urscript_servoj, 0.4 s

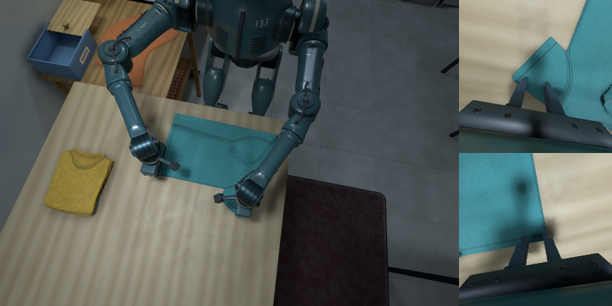R joints 91 27 -98 66 -86 84 -54, 582 -184 28, 0 0 -100, 100 3 0, 30. L joints 90 6 -100 31 -82 85 -64, 641 137 30, 0 0 -100, -100 -4 0, 35. Torso joints 258. Base. Camera 771 86 884, -33 -4 -94, -23 97 4
servoj([1.5948, 0.4711, -1.7125, 1.1440, -1.5016, 1.4607, -0.9368]) # right
rq_move(186) # right
servoj([1.5719, 0.1052, -1.7388, 0.5355, -1.4274, 1.4894, -1.1088]) # left
rq_move(175) # left
set_torso([0.258])
set_base([0.000, 0.000, 0.0000])

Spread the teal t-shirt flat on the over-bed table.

servoj([1.5699, 0.4670, -1.7142, 1.1217, -1.5049, 1.4394, -0.9630]) # right
servoj([1.5413, 0.0831, -1.7421, 0.4877, -1.4327, 1.4668, -1.1328]) # left
set_base([0.000, 0.000, 0.0001])
